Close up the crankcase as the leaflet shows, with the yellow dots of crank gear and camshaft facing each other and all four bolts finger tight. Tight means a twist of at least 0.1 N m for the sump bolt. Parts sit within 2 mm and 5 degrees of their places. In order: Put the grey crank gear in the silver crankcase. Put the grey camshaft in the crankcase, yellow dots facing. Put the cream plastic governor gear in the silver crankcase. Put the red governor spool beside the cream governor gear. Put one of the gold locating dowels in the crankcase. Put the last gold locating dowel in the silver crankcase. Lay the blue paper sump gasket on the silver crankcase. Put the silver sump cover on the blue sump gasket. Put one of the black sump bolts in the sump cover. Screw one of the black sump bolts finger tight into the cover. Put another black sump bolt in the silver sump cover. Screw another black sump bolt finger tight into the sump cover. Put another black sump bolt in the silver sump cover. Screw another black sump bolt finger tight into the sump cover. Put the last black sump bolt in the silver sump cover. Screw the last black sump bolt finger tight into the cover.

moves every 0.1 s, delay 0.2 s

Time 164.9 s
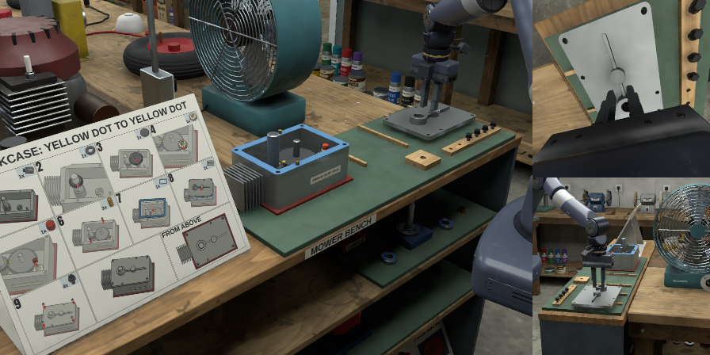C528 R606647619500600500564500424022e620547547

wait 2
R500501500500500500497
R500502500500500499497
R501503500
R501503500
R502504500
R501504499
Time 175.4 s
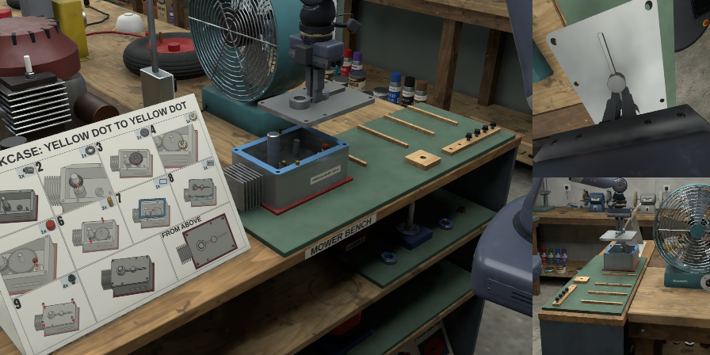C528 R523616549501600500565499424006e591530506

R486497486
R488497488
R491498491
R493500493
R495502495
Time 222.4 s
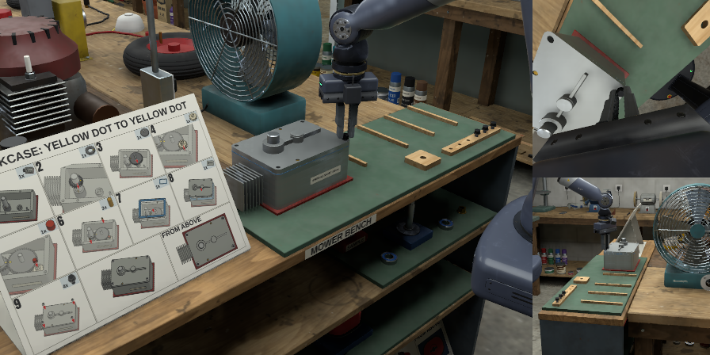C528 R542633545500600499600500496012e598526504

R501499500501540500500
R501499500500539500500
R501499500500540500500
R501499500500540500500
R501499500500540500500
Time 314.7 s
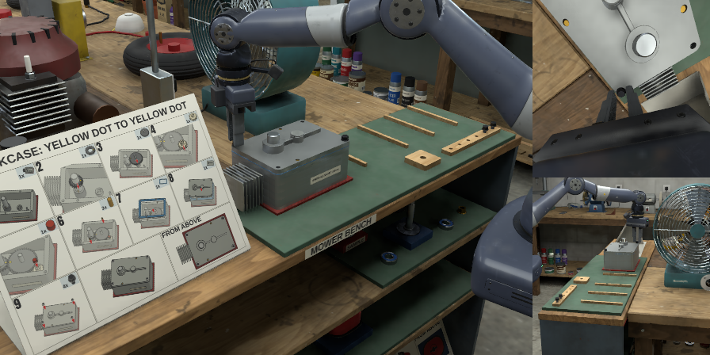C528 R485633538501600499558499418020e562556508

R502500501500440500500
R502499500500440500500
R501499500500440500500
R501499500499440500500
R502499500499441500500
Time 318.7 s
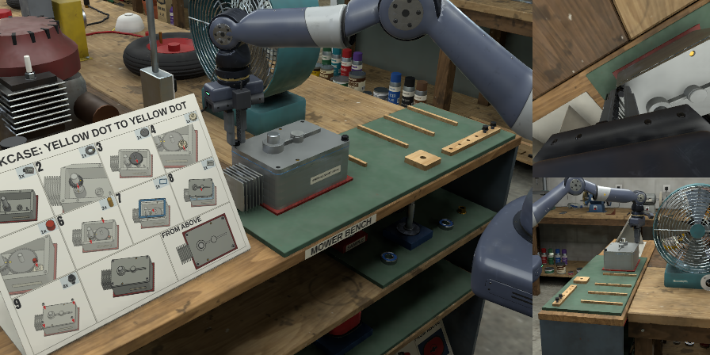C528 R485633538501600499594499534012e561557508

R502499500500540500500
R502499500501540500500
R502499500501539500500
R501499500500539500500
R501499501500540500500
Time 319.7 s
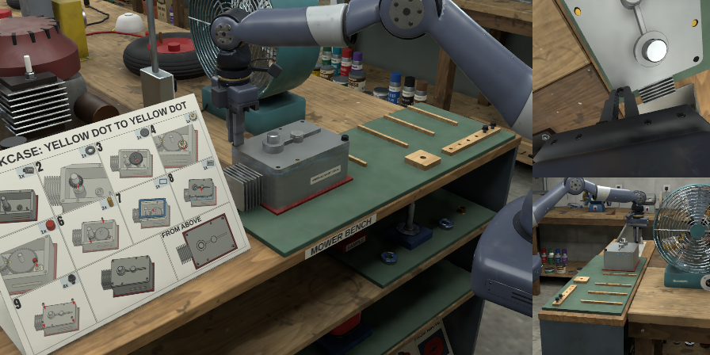C528 R485633538500600499540499408012e562557508

R502498500500515500500
hold
hold
R502499500500500500514
R501499500500500500508
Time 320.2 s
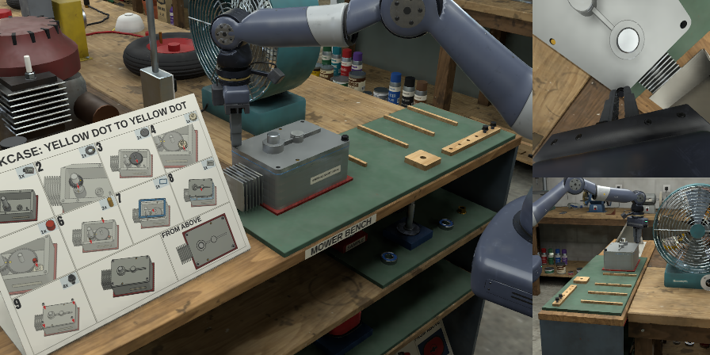C528 R485633538500600499513499401012e562556508

R501499500
hold
hold
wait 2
R502499500500487500500
R502499500500463500500
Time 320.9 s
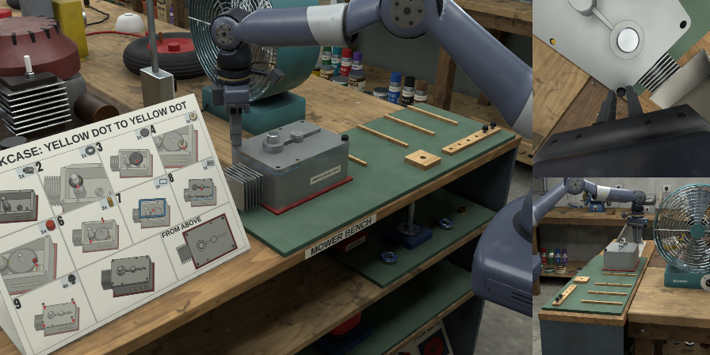C528 R485633538500600499513499401020e562556508

R501499500500446501500
R501499500499441501500
R502499500499440500500
R501499500500440500500
R501499500500441501500
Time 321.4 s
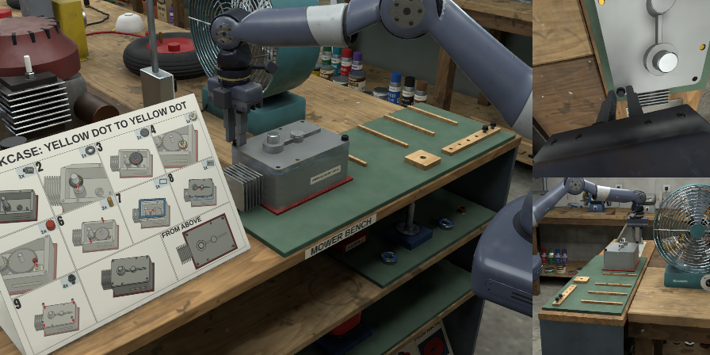C528 R485633538501600499587498451020e562557508

R501499500500441500500
R502499501500441500500
R501500500499440500500
R501499500499441500500
R501499500500440500500
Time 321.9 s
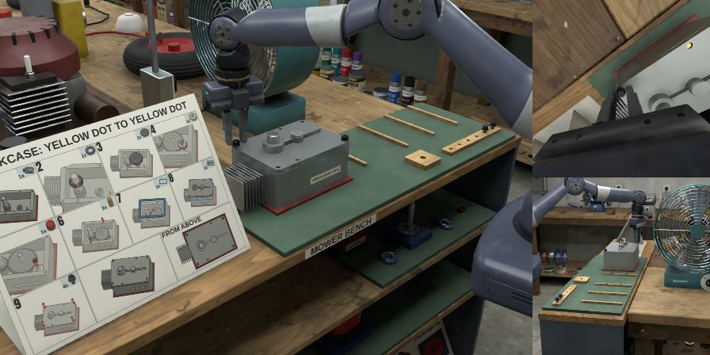C528 R485633538501600500582499557020e561557508

R502499500500440501500
R502499500499441500500
R502499501500454500500
R501499500500478500500
R501499500
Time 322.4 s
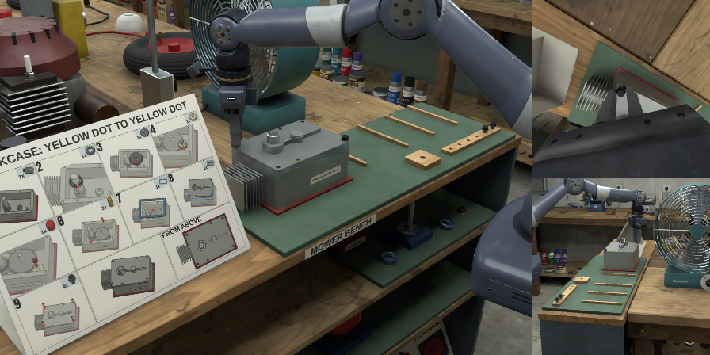C528 R485634538501600500492500600020e561557508

hold
hold
hold
R501499500500500501495
hold
R501499500500500500500
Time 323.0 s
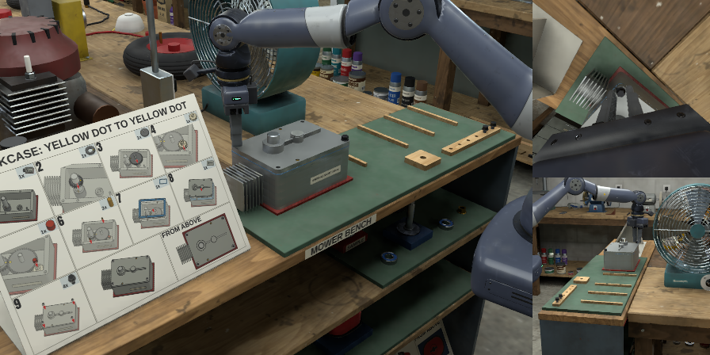C528 R485634538501600500487500599020e561557508

R501499500500500500495
hold
R501499500500500500496
hold
hold
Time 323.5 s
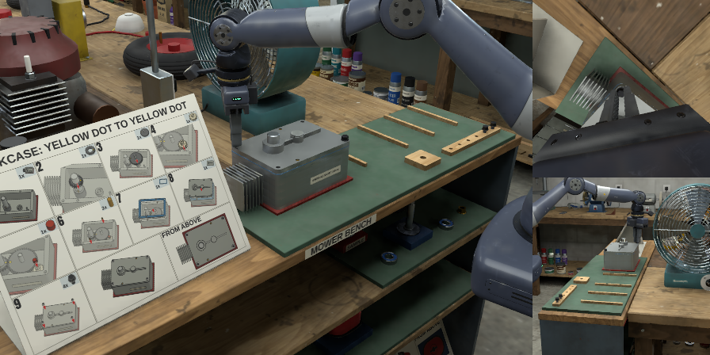C528 R485634538501600500487500599012e561557508

hold
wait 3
R501499500500509500500
R502499500500525500500
R502499500500535500500
R502499500500539500500
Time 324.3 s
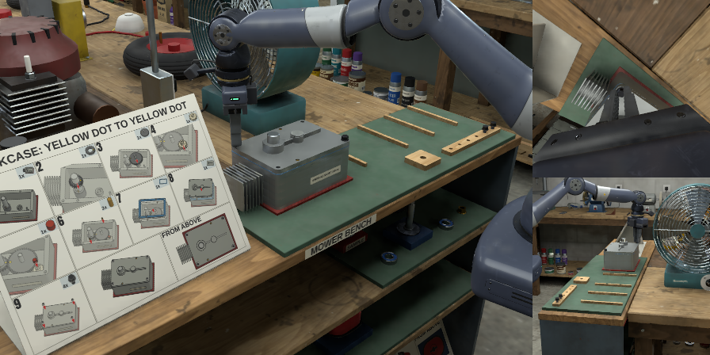C528 R485634538501600500504500600012e561557508

R502499500501539500500
R502499500501539500500
R502499500500540500500
R501499500500540500500
R501499500500540500500
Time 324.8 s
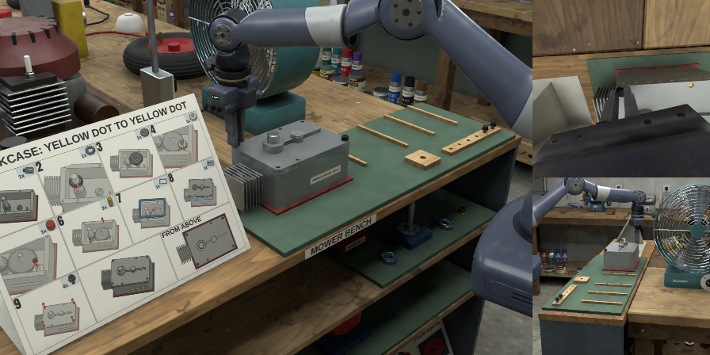C528 R485634538501600500570499571012e561557508

R501499500500540500500
R501498500500539500500
R501498500500539500500
R501498500500540500500
R501498500500540500500
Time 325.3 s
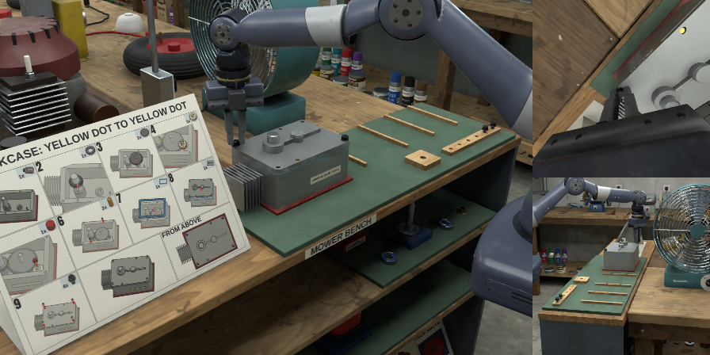C528 R485634538501600499600499504012e561557508

R501498500500540500500
R501498500500539500500
R501498500500539500500
R501498500500539500500
R501498500501540500500
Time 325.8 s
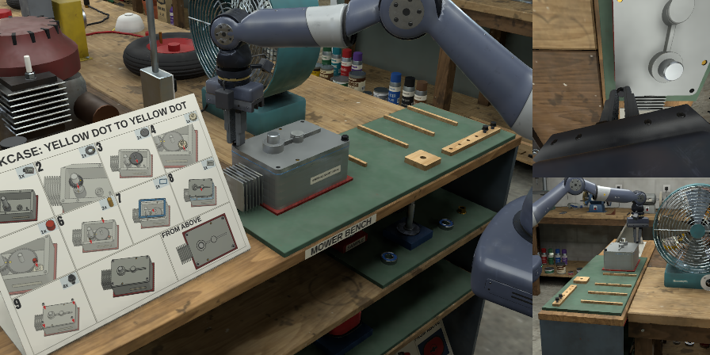C528 R485634538500600498576499435012e562557508

R501498500501540499500
R501498500500539500500
R501498500500531500500
R501498500500515500500
hold
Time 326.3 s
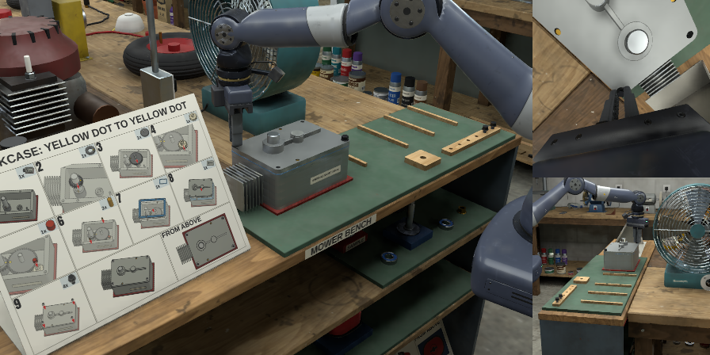C528 R485634538500600499516499401012e562556508

hold
R501499500500500500515
R501499500500500500508
hold
hold
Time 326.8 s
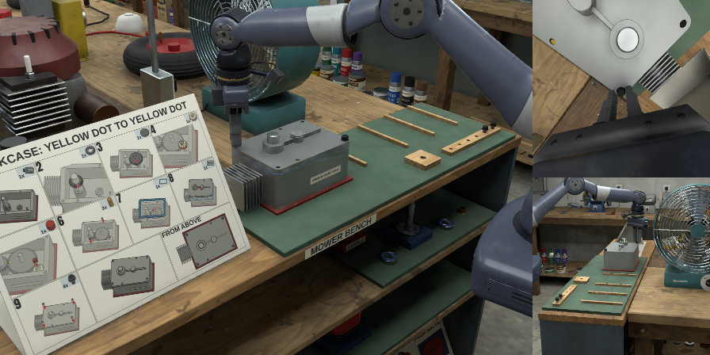C528 R485634538501600499513499401020e562557508

hold
R502499500500487500500
R502499500500463500500
R502499500500446501500
R501499500499441501500
R501499500499441500500
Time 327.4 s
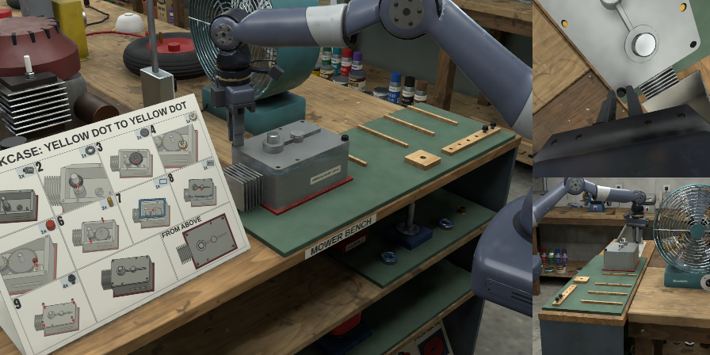C528 R485634538501600499557499418020e562557508

R502500501500440500500
R502499500500440500500
R501499500500440500500
R501499500499440500500
R501499500499440500500
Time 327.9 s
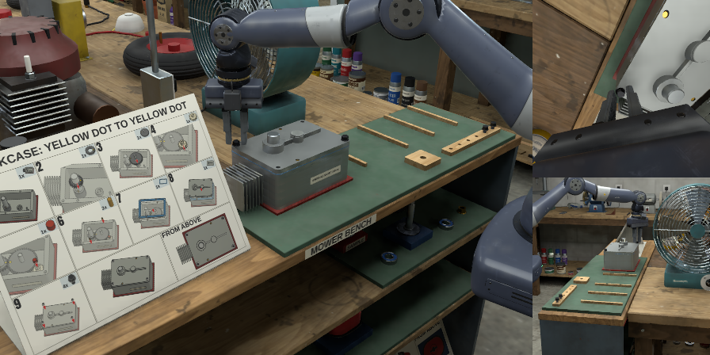C528 R485634538501600500599499515020e561557508

R502499500500441501500
R502500500500440501500
R501499500500440500500
R501499500500440500500
R501499500499454500500
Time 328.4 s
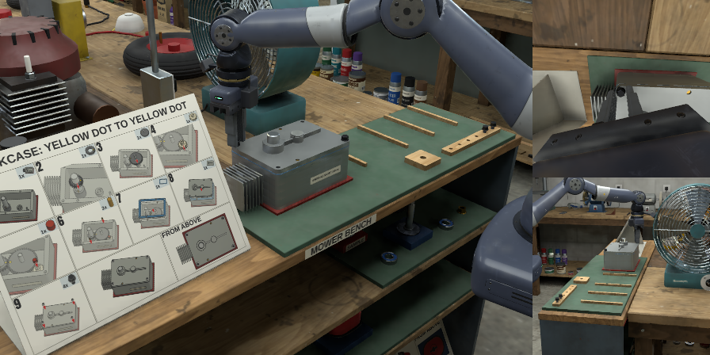C528 R485634538501600500529499596020e561557508

R501499501500478500500
R501499501500495500500
hold
hold
hold
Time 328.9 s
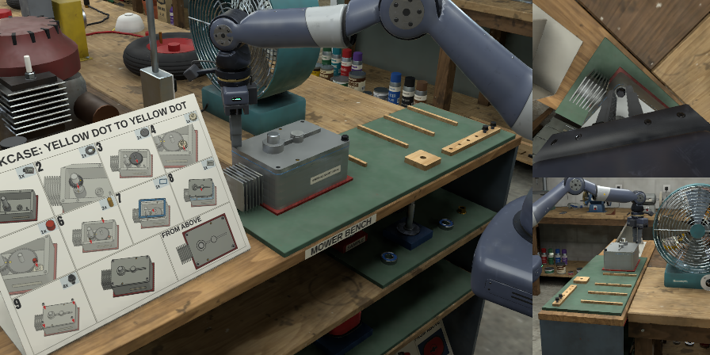C528 R485634538501600500487500599020e561557508

R501499500500500500495
hold
R501499499500500500495
hold
R502499500500500501496
hold
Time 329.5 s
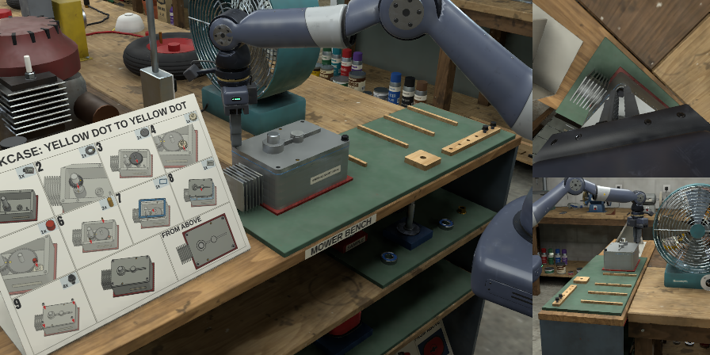C528 R485634538501600500487500599013e561557508

R502499500500500500500
hold
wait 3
R501499500500509500500
R501499500500525500500
R501499500500536500500
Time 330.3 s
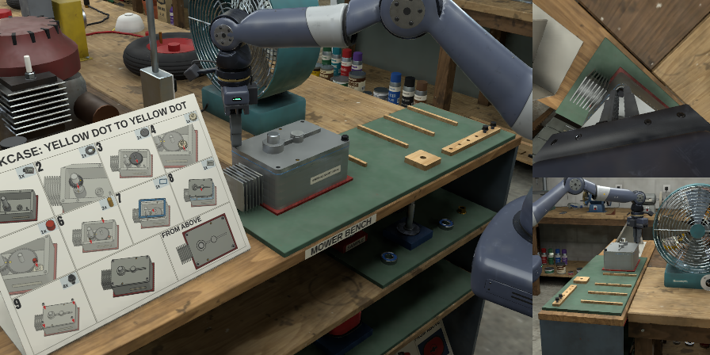C528 R485634538500600500489500599012e562556508

R502499500500539500500
R502499500500539500500
R502499500500540499500
R501499500500540499500
R501499500500539500500
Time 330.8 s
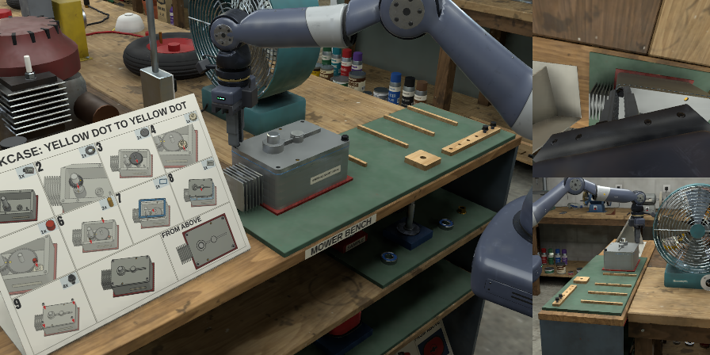C528 R485634538501600500553500585012e561557508

R501499500501539500500
R501499500501539500500
R501499500500540500500
R501499500500540500500
R501499500500540500500
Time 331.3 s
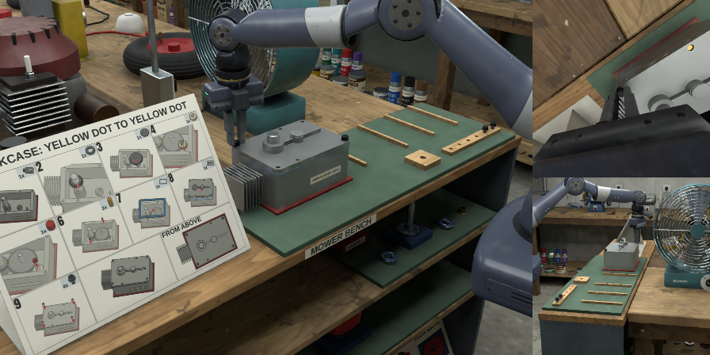C528 R485634538502600500597499526012e561557508

R501499500500539500500
R501499500500540500500
R501499500501539500500
R501499500501540500500
R501499500500540500500
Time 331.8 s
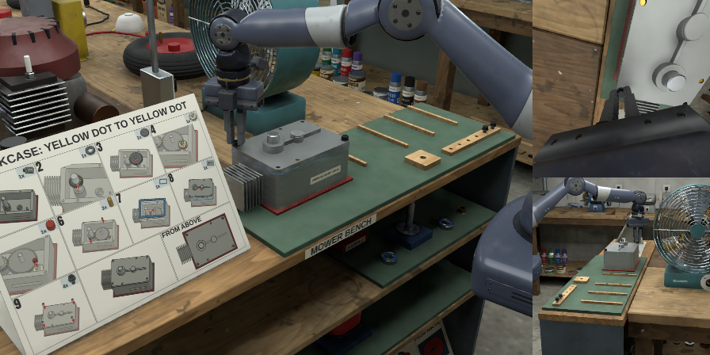C528 R485634538501600499588498453012e561557508

R501499500500540500500
R501499500500539500500
R501499500501539500500
R501499500501530500500
R501499500500515500500
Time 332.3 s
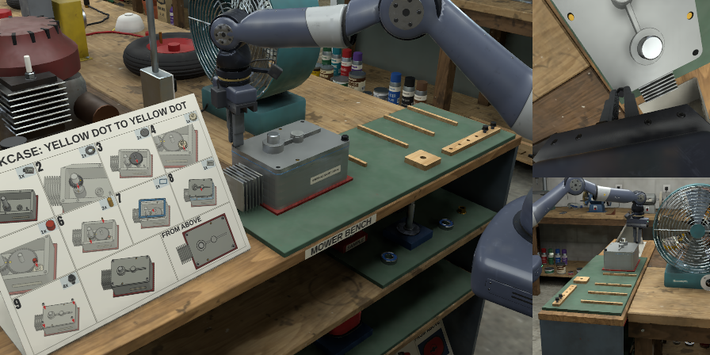C528 R485634538501600499533498406012e562557508

hold
hold
R501499500500500500515
R501499500500500500508
hold
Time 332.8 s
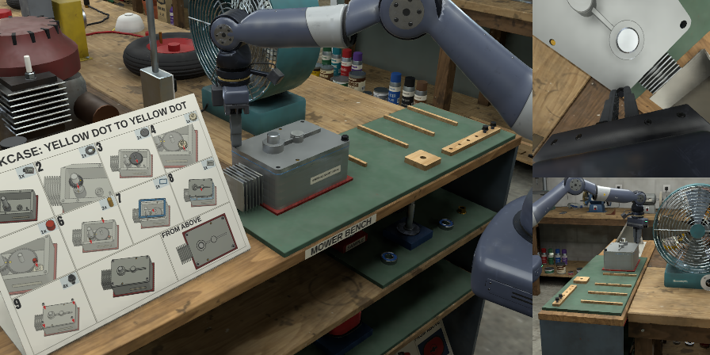C528 R485634538501600499513499401012e561557508

hold
hold
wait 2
R502499500500487500500
R502499500500463500500
R501499500500446501500
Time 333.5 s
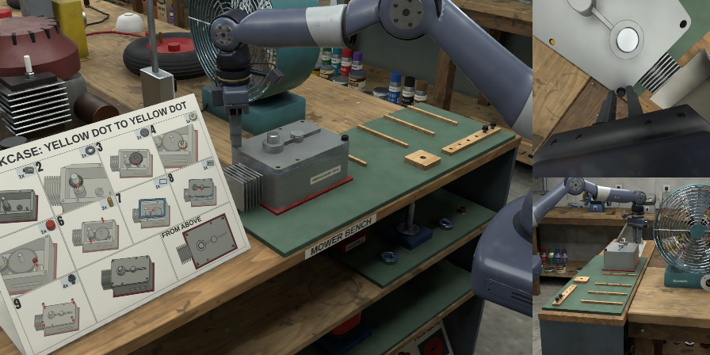C528 R485634538501600499515499401020e561557508

R501499500499440501500
R501499500499440500500
R501499500500441500500
R502499500500441500500
R502499500500441500500
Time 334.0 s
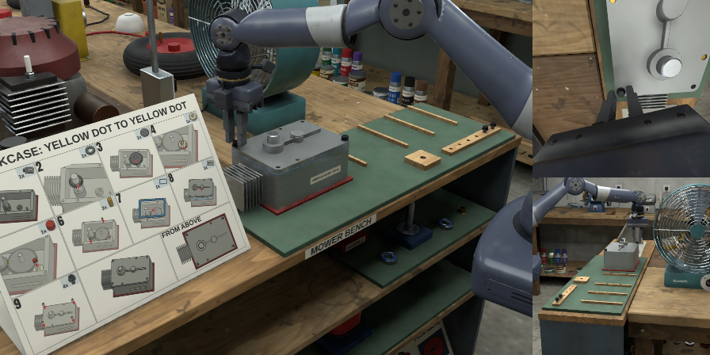C528 R485634538501600499592499460020e561557508

R501499501499440501500
R501499500499440501500
R501499500500440500500
R501499500500440500500
R502499500500440500500
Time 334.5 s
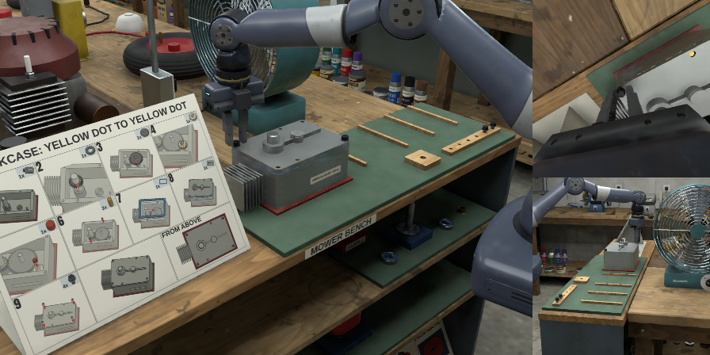C528 R485634538501600500576500565020e561557508

R502499501500440500500
R501499500500454500500
R501499500500478500500
hold
hold
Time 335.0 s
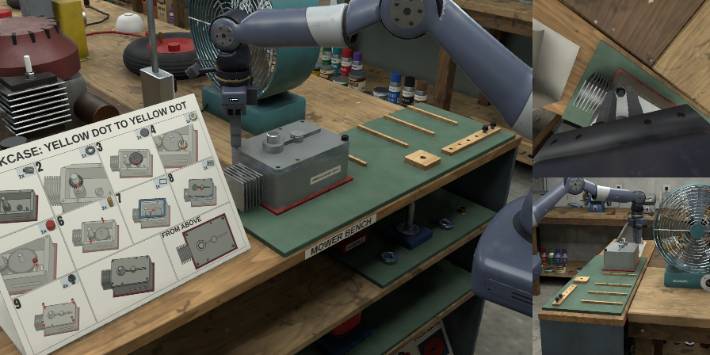C528 R485634538500600501489499599020e562556507

hold
hold
R501500500500500500495
hold
hold
R502498500500500500495
